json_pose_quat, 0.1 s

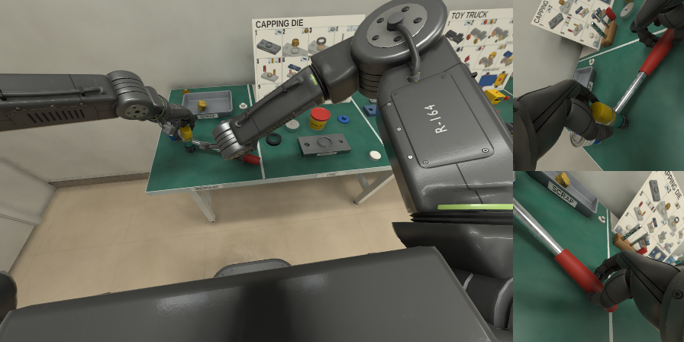R 484 -11 29, 1 0 -100, 94 -35 0, 22, tips 12 21 104, 19 56 105, 5 55 105, -9 36 47, -18 35 42. L 544 160 95, 7 17 -98, -79 61 5, 27, tips 12 -12 105, 13 -66 105, 5 -37 62, -8 -34 55, -18 -33 50. Base. Camera 123 -8 481, 54 -7 -84, -13 -99 0
{"right": {"position": [0.484, -0.011, 0.029], "rotation": [0.001, 0.821, 0.571, 0.002], "gripper": 0.022, "thumb": [0.012, 0.021, 0.104], "index": [0.019, 0.056, 0.105], "middle": [0.005, 0.055, 0.105], "ring": [-0.009, 0.036, 0.047], "little": [-0.018, 0.035, 0.042]}, "left": {"position": [0.544, 0.160, 0.095], "rotation": [0.069, -0.437, 0.895, 0.062], "gripper": 0.027, "thumb": [0.012, -0.012, 0.105], "index": [0.013, -0.066, 0.105], "middle": [0.005, -0.037, 0.062], "ring": [-0.008, -0.034, 0.055], "little": [-0.018, -0.033, 0.050]}, "base": [0.000, 0.000, 0.000]}

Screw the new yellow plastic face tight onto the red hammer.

{"right": {"position": [0.484, -0.012, 0.025], "rotation": [0.002, 0.821, 0.571, 0.001], "gripper": 0.007, "thumb": [0.014, 0.039, 0.099], "index": [0.019, 0.047, 0.102], "middle": [0.005, 0.049, 0.102]}, "left": {"position": [0.547, 0.159, 0.098], "rotation": [0.084, -0.614, 0.784, 0.034], "gripper": 0.028, "index": [0.013, -0.067, 0.105], "ring": [-0.008, -0.034, 0.056]}}
